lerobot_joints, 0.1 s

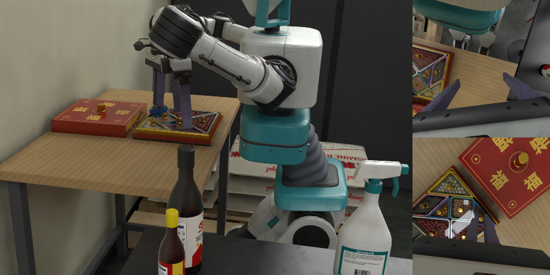R joints 97 44 -86 107 96 -94 21, 444 -176 74, 3 3 -100, 67 -74 0, 14. L joints 130 45 -103 129 -54 85 101, 285 147 143, -8 -4 -100, -39 92 0, 128. Torso joints 263. Base. Camera 3 1379 562, 16 -92 -36, -98 -18 3
{"right_j1.pos": 96.7, "right_j2.pos": 43.9, "right_j3.pos": -86.5, "right_j4.pos": 107.1, "right_j5.pos": 96.0, "right_j6.pos": -94.0, "right_j7.pos": 21.4, "right_grip.pos": 11, "left_j1.pos": 129.5, "left_j2.pos": 45.3, "left_j3.pos": -102.9, "left_j4.pos": 128.6, "left_j5.pos": -53.8, "left_j6.pos": 84.9, "left_j7.pos": 101.5, "left_grip.pos": 100, "t1.pos": 263.0, "forward.pos": 0.0, "left.pos": 0.0, "turn_left.pos": 0.0}

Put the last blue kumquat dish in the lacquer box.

{"right_j1.pos": 96.2, "right_j2.pos": 44.1, "right_j3.pos": -86.7, "right_j4.pos": 107.2, "right_j5.pos": 95.4, "right_j6.pos": -93.5, "right_j7.pos": 21.3, "right_grip.pos": 0, "left_j1.pos": 129.5, "left_j2.pos": 45.3, "left_j3.pos": -102.9, "left_j4.pos": 128.6, "left_j5.pos": -53.8, "left_j6.pos": 84.9, "left_j7.pos": 101.5, "left_grip.pos": 100, "t1.pos": 263.0, "forward.pos": 0.0, "left.pos": 0.0, "turn_left.pos": 0.0}
